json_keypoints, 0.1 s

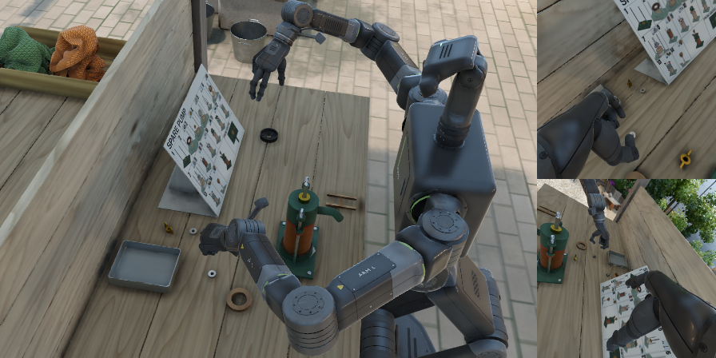R 450 -304 1105, 4 7 -100, 53 85 9, 96, tips 15 -12 123, 24 103 125, 7 106 125, -10 40 66, -21 39 60. L 500 110 875, -9 -20 -98, -93 36 1, 19, tips 17 -23 107, 17 -71 108, 6 -44 74, -10 -41 66, -21 -39 59. Base. Camera 318 943 2000, 6 -70 -71, -99 -15 6
{"right": {"points": [444.4, -313.0, 1224.4, 419.2, -353.2, 1099.9, 480.3, -255.1, 1109.9], "thumb": [14.7, -12.0, 123.0], "index": [23.7, 103.3, 125.1], "middle": [6.5, 106.0, 125.4], "ring": [-9.8, 40.3, 65.8], "little": [-21.2, 39.3, 59.6]}, "left": {"points": [510.8, 134.7, 991.6, 481.9, 117.2, 874.8, 518.7, 103.1, 874.4], "thumb": [17.3, -23.0, 106.8], "index": [17.1, -70.9, 107.7], "middle": [6.0, -43.9, 73.9], "ring": [-9.8, -40.6, 65.8], "little": [-21.3, -39.2, 59.3]}, "base": [0.0, 0.0, 0.000]}

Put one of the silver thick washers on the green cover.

{"right": {"points": [444.5, -313.1, 1224.2, 419.3, -353.1, 1099.6, 480.4, -255.0, 1109.7], "thumb": [14.5, -12.3, 123.3], "index": [23.2, 105.0, 124.4], "middle": [6.5, 106.0, 125.7], "ring": [-10.0, 40.6, 65.0], "little": [-20.8, 39.6, 59.1]}, "left": {"points": [533.2, 144.8, 953.7, 508.6, 131.7, 835.3, 546.2, 120.4, 835.3], "thumb": [17.3, -22.9, 106.9], "index": [17.1, -71.1, 107.7], "middle": [5.8, -44.1, 73.4], "ring": [-9.9, -40.9, 65.5], "little": [-21.4, -38.9, 59.2]}}
